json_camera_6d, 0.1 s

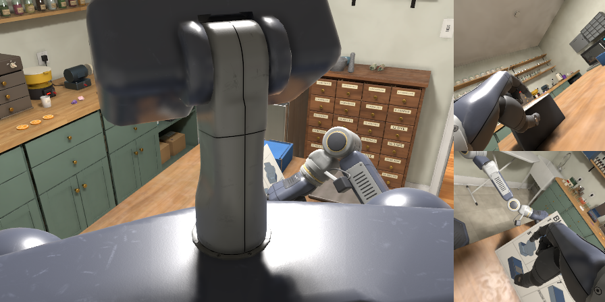R 127 179 899, -2 89 45, -100 1 -8, 51, tips 15 1 125, 15 92 125, 6 44 74, -10 41 66, -22 39 60. L -192 274 1083, -21 7 97, 14 99 -4, 22, tips 15 -21 124, 15 -72 125, 6 -43 74, -10 -41 66, -21 -39 59. Base. Camera 1685, -2 -89 -45
{"right": {"position": [0.127, 0.179, 0.899], "rotation": [0.074, 0.448, -0.891, -0.997, 0.013, -0.076], "gripper": 0.051, "thumb": [0.015, 0.001, 0.125], "index": [0.015, 0.092, 0.125], "middle": [0.006, 0.044, 0.074], "ring": [-0.010, 0.041, 0.066], "little": [-0.022, 0.039, 0.060]}, "left": {"position": [-0.192, 0.274, 1.083], "rotation": [0.967, -0.129, 0.222, 0.142, 0.989, -0.043], "gripper": 0.022, "thumb": [0.015, -0.021, 0.124], "index": [0.015, -0.072, 0.125], "middle": [0.006, -0.043, 0.074], "ring": [-0.010, -0.041, 0.066], "little": [-0.021, -0.039, 0.059]}, "base": [0.000, 0.000, 0.000]}

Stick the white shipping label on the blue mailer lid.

{"right": {"position": [0.127, 0.179, 0.899], "rotation": [0.074, 0.448, -0.891, -0.997, 0.013, -0.076], "gripper": 0.051, "thumb": [0.015, 0.002, 0.125], "index": [0.014, 0.092, 0.125], "middle": [0.006, 0.044, 0.074], "ring": [-0.010, 0.041, 0.066], "little": [-0.021, 0.039, 0.060]}, "left": {"position": [-0.192, 0.274, 1.083], "rotation": [0.967, -0.129, 0.222, 0.142, 0.989, -0.043], "gripper": 0.022, "thumb": [0.015, -0.021, 0.124], "index": [0.015, -0.072, 0.125], "middle": [0.006, -0.043, 0.075], "ring": [-0.010, -0.041, 0.066], "little": [-0.022, -0.039, 0.060]}, "base": [0.000, 0.000, 0.000]}
